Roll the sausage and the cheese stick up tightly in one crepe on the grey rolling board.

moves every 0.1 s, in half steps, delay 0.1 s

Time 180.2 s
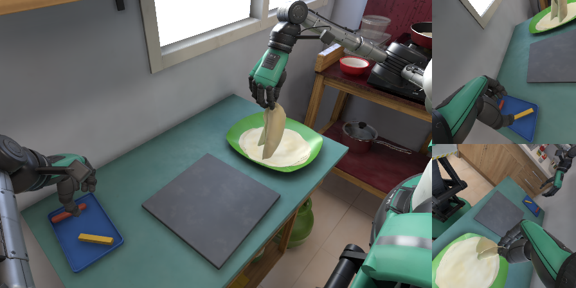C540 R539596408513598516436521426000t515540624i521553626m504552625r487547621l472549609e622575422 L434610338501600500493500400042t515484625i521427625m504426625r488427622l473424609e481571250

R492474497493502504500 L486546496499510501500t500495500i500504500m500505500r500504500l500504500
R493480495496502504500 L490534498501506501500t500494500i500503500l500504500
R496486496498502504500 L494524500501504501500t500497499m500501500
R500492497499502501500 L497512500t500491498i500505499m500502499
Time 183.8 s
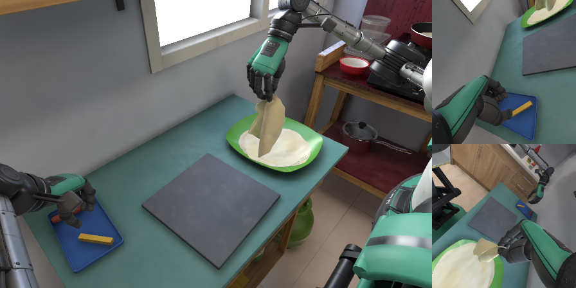C540 R537590407509599510433514427000t515540624i521553626m504552625r487547621l472549609e620574422 L430622338500600501484501401026t515474625i521433625m504433625r488432622l473430609e481575254

hold
hold
hold
hold
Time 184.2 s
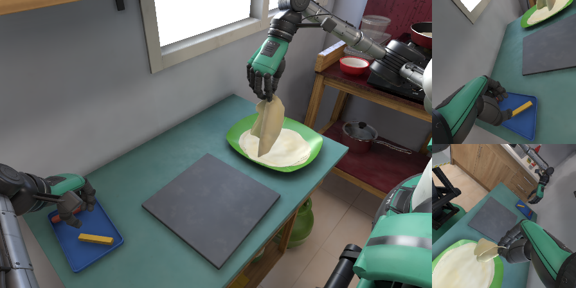C540 R537590407509599510433514427000t515540624i521553626m504552625r487547621l472549609e620574422 L430622338500600501484501401026t515474625i521433625m504433625r488432622l473430609e481575254

hold
hold
hold
hold
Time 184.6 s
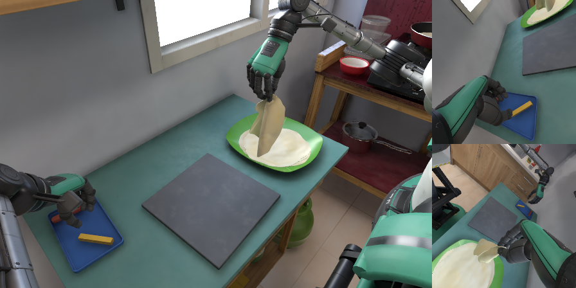C540 R537590407509599510433514427000t515540624i521553626m504552625r487547621l472549609e620574422 L430622338500600501484501401026t515474625i521433625m504433625r488432622l473430609e481575254

hold
hold
hold
hold
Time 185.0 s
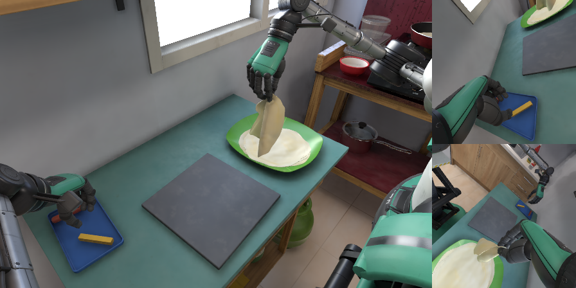C540 R537590407509599510433514427000t515540624i521553626m504552625r487547621l472549609e620574422 L430622338500600501484501401026t515474625i521433625m504433625r488432622l473430609e481575254

hold
hold
hold
hold
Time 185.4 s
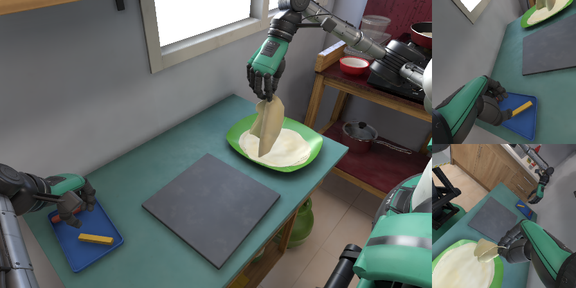C540 R537590407509599510433514427000t515540624i521553626m504552625r487547621l472549609e620574422 L430622338500600501484501401026t515474625i521433625m504433625r488432622l473430609e481575254

hold
hold
hold
hold
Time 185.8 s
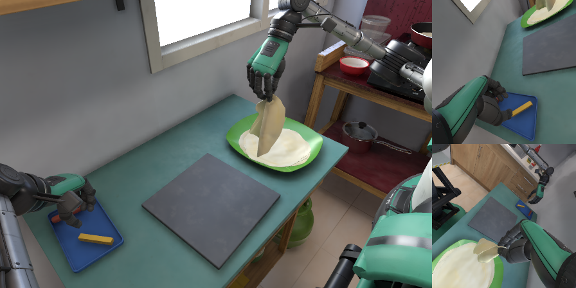C540 R537590407509599510433514427000t515540624i521553626m504552625r487547621l472549609e620574422 L430622338500600501484501401026t515474625i521433625m504433625r488432622l473430609e481575254

hold
hold
hold
hold
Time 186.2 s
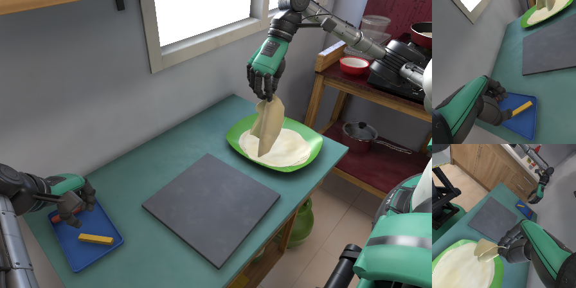C540 R537590407509599510433514427000t515540624i521553626m504552625r487547621l472549609e620574422 L430622338500600501484501401026t515474625i521433625m504433625r488432622l473430609e481575254

hold
hold
hold
hold
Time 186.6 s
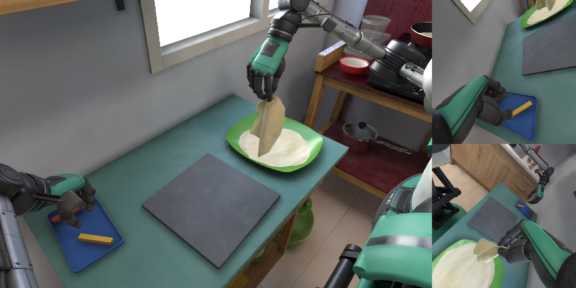C540 R537590407509599510433514427000t515540624i521553626m504552625r487547621l472549609e620574422 L430622338500600501484501401026t515474625i521433625m504433625r488432622l473430609e481575254

hold
hold
hold
hold
